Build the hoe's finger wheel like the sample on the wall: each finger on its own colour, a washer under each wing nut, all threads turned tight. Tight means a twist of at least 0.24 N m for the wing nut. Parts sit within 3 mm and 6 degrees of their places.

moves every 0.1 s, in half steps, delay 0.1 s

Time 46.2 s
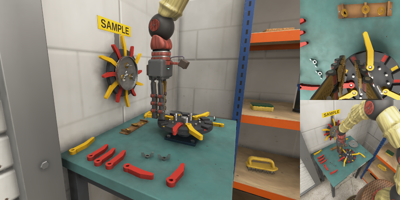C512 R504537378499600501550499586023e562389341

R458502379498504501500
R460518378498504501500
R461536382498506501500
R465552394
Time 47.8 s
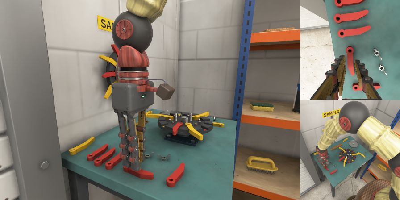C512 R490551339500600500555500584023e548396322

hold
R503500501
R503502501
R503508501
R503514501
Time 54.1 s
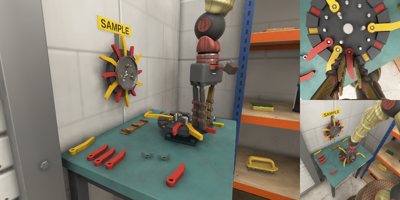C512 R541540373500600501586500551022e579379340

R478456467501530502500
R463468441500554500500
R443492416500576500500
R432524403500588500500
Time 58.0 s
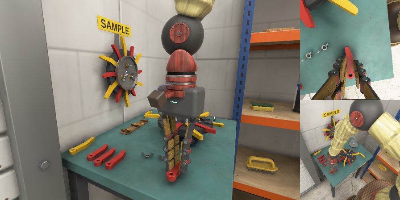C512 R515549337499600501577501436016e561384322

R552418577500534500500
R563440595499542498500
R568466603501548497500
R571486607501548497500
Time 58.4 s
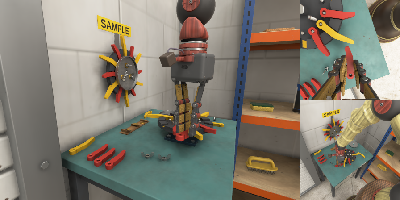C512 R526534354499600499558500419016e575375330

R571494607501548497500
R573498606501550497500
R570502605502548499500
R565506594504544499500
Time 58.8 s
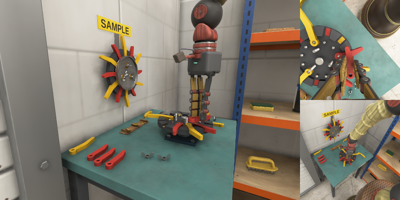C512 R541533377499600499526500403016e583376342

R555512578504536499500
R535518551501524497500
R517518526501514497500
R505510509
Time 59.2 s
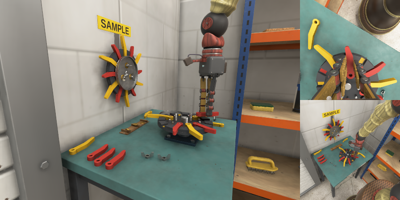C512 R551537392499600499503499400016e586379350

hold
R503496497
hold
hold
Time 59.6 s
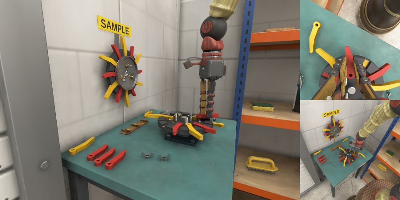C512 R551538392500600501502501400016e586379350

hold
R499498498
R499498496
hold
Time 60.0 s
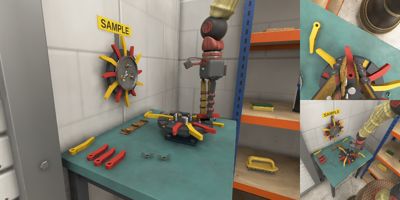C512 R551538392500600500502500400016e585380350

hold
hold
R501498497
R501502497
R501504497
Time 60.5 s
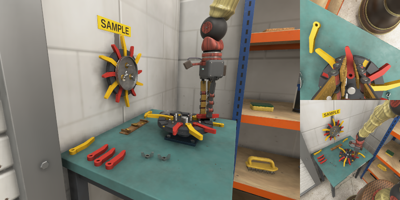C512 R551539392500600500502500400016e585380350

R501504497
R501502497
R503502497
R501504497
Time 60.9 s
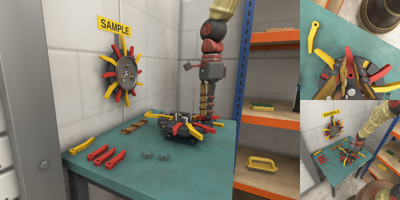C512 R551539392500600500502500400016e585381351

R501506497
hold
hold
hold
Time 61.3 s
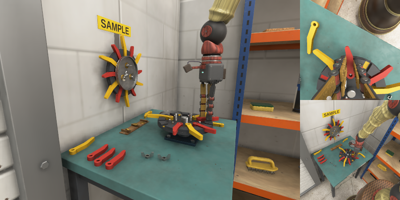C512 R551541392500600500502500400016e584381351

hold
R501498497
R501498497501500502510
R501498497501500502507
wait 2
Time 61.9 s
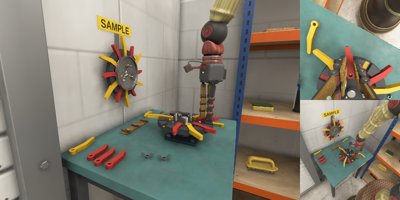C512 R551541392499600501502501400016e585381351

hold
hold
R501490497
R499478496500498500500
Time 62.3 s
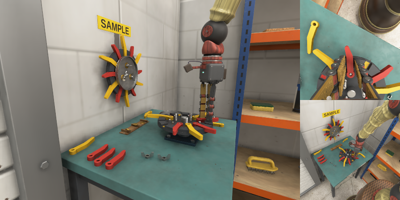C512 R551541392499600501502501400023e585381351

R487466492500494500500
R467458480500486500500
R439462466500476500500
R413478452500466500500
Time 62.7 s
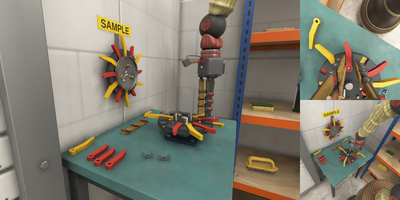C512 R546534390499600501509501400023e584377345

R398494444500458500500
R390498441500456500500
R390496441500456500500
R390496441498456501500
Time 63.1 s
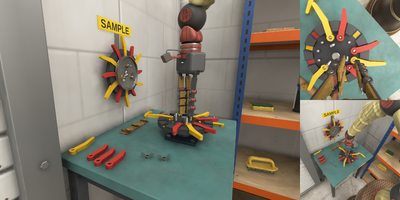C512 R524533378500600501538501408023e572380339

R392502440499456503500
R390512441499456503500
R390530441499454503500
R390552441499454503500
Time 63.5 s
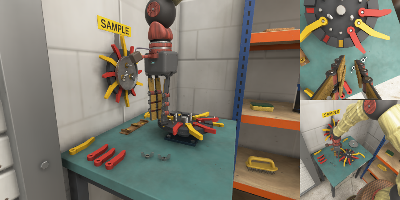C512 R500534365500600501566501425023e558387333

R398564444499458503500
R409566451499464503500
R435552465499472503500
R464530481499484503500
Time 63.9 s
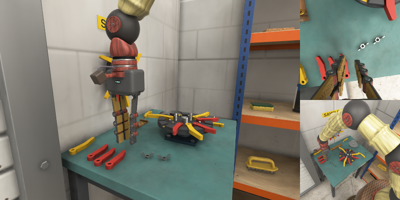C512 R479548354501600501585500447023e543402328

R485510493499492504500
hold
hold
hold
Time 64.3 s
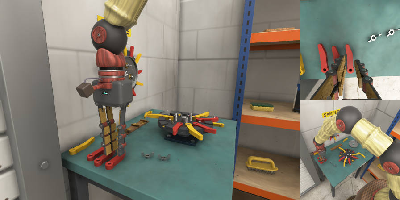C512 R475551352499600501588501452023e542404328

hold
hold
hold
R506496504
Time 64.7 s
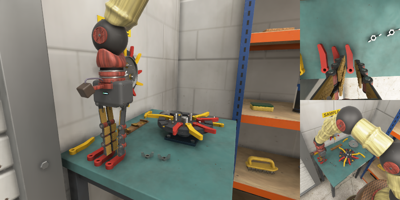C512 R475551352499600500588501452023e542404328

hold
hold
hold
R502500499
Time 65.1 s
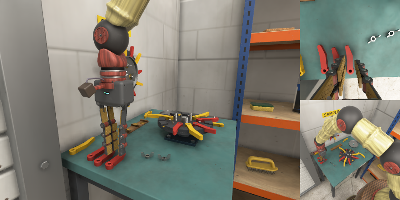C512 R476551352499600500588501452023e542404328

R502506499
R503516501
R503522501
R503518501
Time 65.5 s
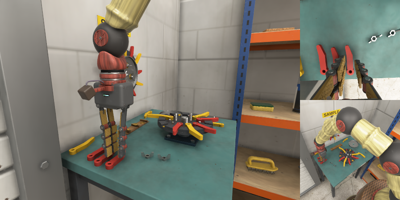C512 R476554352499600500588501452023e541406329

R500510500500500500488
hold
hold
hold
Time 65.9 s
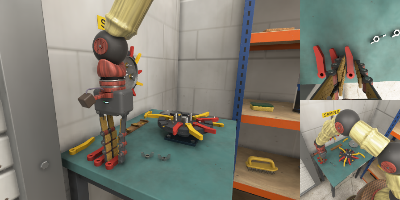C512 R475556352500600500588501452023e540408329

hold
hold
hold
hold
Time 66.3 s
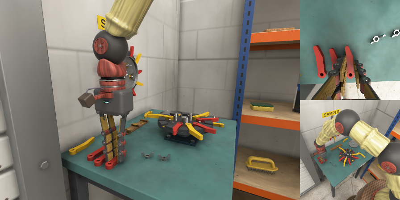C512 R475556352500600500588501452016e540408329

R505496502500500500494
R508488506
R515474514
R534448531
R558426550
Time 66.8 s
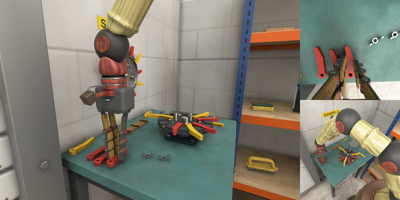C512 R479551355499600501588501452016e544403330

R578412566
R590414577
R592430582
R592450582
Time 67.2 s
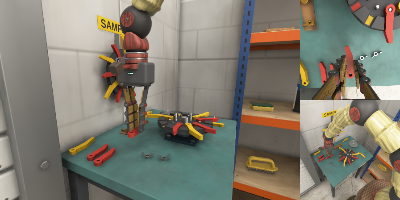C512 R496534371498600500588502452016e559388336

R592472580
R593490580
R594498582
R594498582
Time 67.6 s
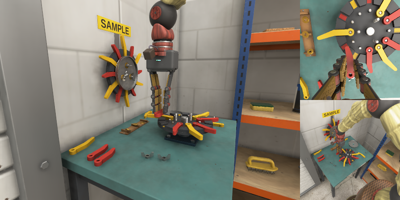C512 R516531388499600500588501452016e570384345

R592498582
R593502578
R583516568
R568526557
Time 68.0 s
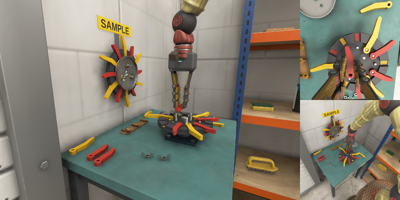C512 R532532403499600500588501452016e579384354

R544528535
R523520517
hold
R501500497
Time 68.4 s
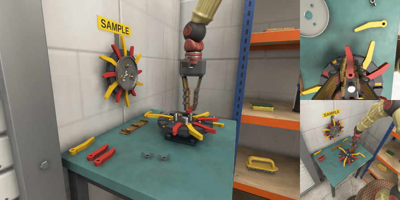C512 R540537410500600500588500452016e581387358

hold
hold
hold
hold
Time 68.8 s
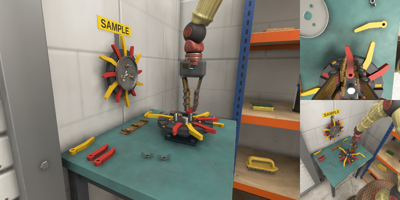C512 R540537410500600501588500452016e581387358

hold
R501496496
hold
R501496496
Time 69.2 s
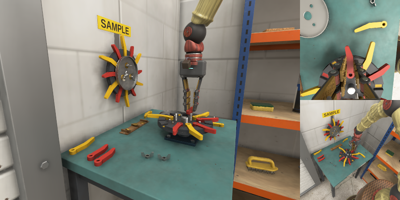C512 R540537410500600501588500452016e581387358

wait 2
R501498497
R501502497
R499506498
R499504498
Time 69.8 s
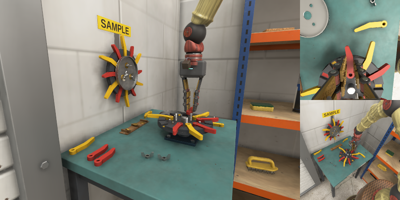C512 R540539410500600501588500452016e580387359

R501502497
R501502497
R501504497
R501504497
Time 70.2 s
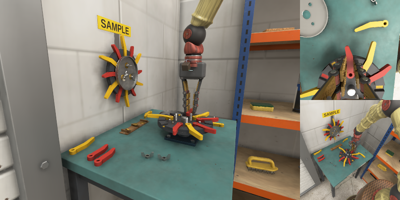C512 R540540410500600500588500452016e580388359

R501502497
hold
hold
hold
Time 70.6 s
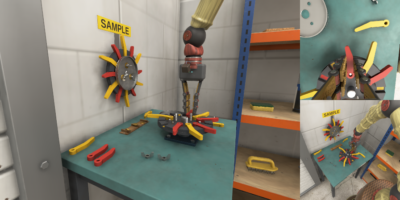C512 R540541410500600501588500452016e580389359

R501496497500500500510
R501496497500500500507
hold
hold
hold
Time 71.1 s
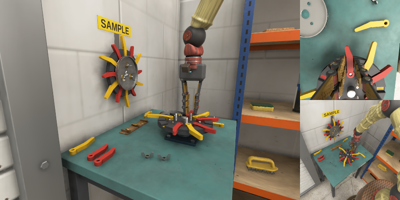C512 R540541410500600501588500452023e580389359

hold
R499490498
R499480496
R488468491
R472456480
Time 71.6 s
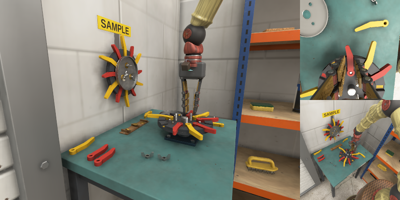C512 R538536409500600501588500452023e580387358

R448460465
R423478450
R407494441
R399498440
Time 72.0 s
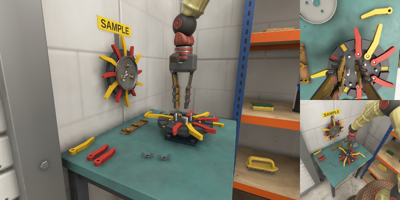C512 R521533398500600501588500452023e573385351

R398498438
R400496437
R401496435
R399496436
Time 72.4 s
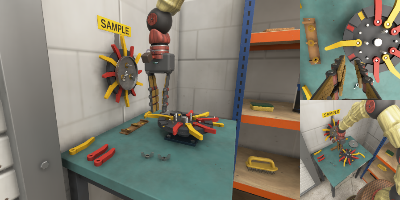C512 R499532385501600501588500452023e562389344

R397504436
R398516438
R400532439
R400552439
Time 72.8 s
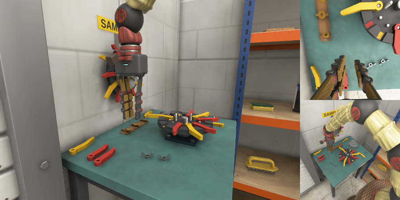C512 R479536374501600501588500452023e549397338

R408564443
R419562450
R443548463
R470526481
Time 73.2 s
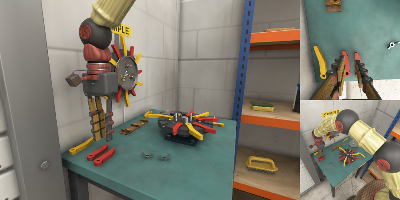C512 R461549362501600500588499452023e537413333

R490508495
R500500500
hold
R503498501501500502500
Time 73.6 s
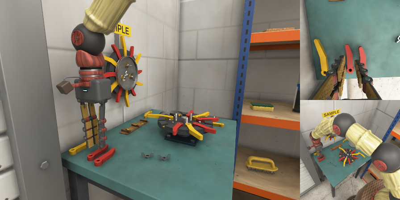C512 R460551361500600500588500452023e536414332

hold
hold
R503500501
R503506501
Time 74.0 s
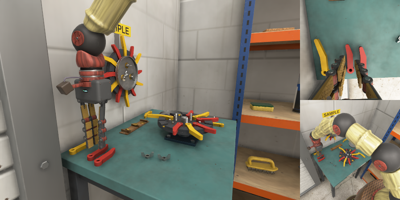C512 R460551361499600501588501452023e536414332

R503516501
R503522501
R504518501
R504510501500500500488
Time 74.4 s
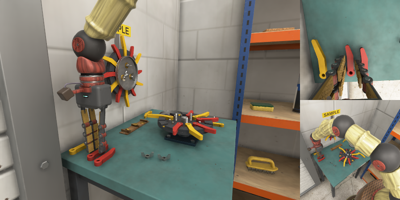C512 R460556362500600501588501452023e535418333

hold
hold
hold
hold
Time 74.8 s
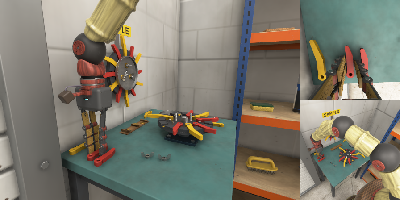C512 R460556362500600501588501452017e534418333

hold
hold
hold
R503494501500500500494
R503486501500498500500
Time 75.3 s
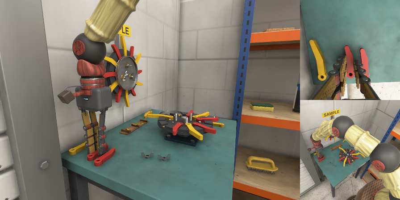C512 R460556362500600501588501452016e534418333

R508470504500494500500
R524444513498476501500
R542422523498454501500
R561416536500430500500
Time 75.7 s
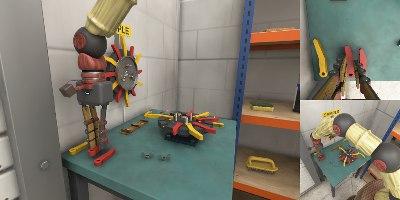C512 R462548363499600501593501463016e540409334

R576426543499410498500
R585454549499400498500
R586480553499396498500
R588496552501394497500
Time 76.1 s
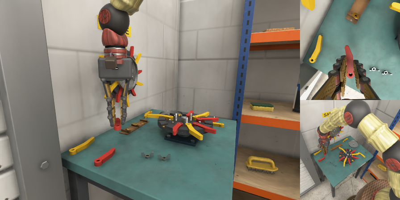C512 R481536374499600500593501538016e551396338

R587498550501394497500
R587496550500396500500
R587496548500398500500
R579496544502406499500
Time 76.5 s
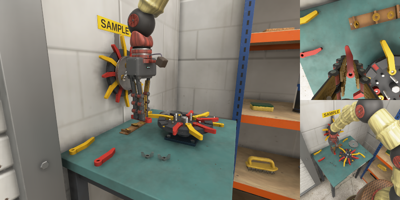C512 R497536384499600500549501587016e560391344

R566498538501420497500
R545504525501446497500
R523506511501470497500
R509504501
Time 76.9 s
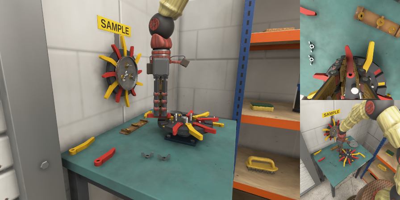C512 R509537391500600500499500600016e565390347

hold
hold
hold
hold
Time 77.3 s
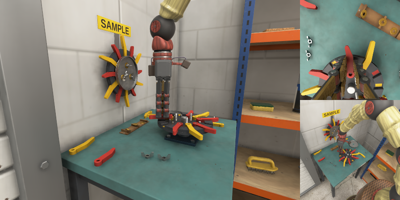C512 R509537391500600501498499600016e564390347

R502500499
R502504499
R502506499
R501504497501500502500
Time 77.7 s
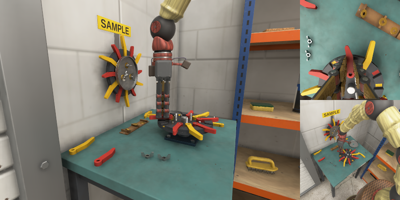C512 R509538391500600501498499600016e564391348

R501502497
R502502499
R502502499
R502502499
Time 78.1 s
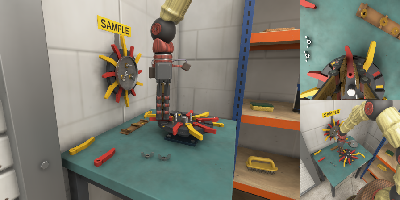C512 R509540391499600501498499600016e564392348

R502502499
hold
hold
hold
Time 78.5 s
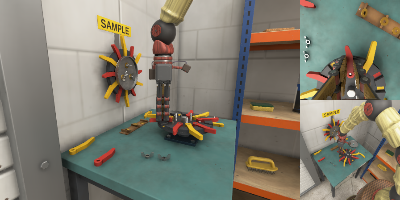C512 R509541391499600501498499600016e564392348

R501496497500500500510
R501496497500500500507
hold
R502496499
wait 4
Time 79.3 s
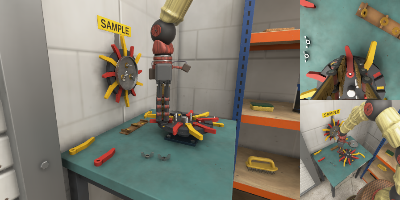C512 R509540391499600501498499600023e564392348

R499490496500498500500
R492478494500494500500
R469474485501484502500
R438478475501470502500
